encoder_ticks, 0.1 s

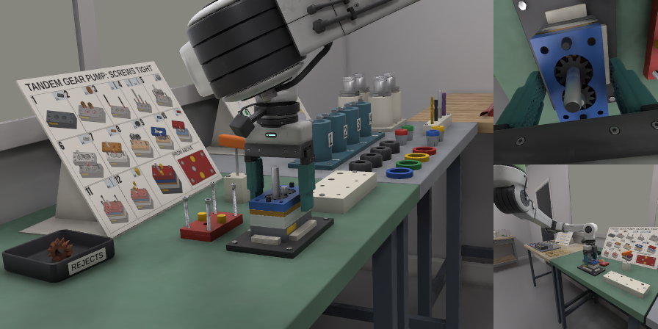R joints -22 70 99 107 -68 -88 26, 655 -232 900, 0 0 -100, 92 -39 0, 75. Torso joints 482. Base. Camera 612 724 1169, 10 -97 -21, -99 -8 -6
1797,2848,3175,3265,1269,1050,2343,75,482,0,0,2048

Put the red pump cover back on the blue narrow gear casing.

1800,2874,3143,3283,1236,1024,2334,75,482,0,0,2048
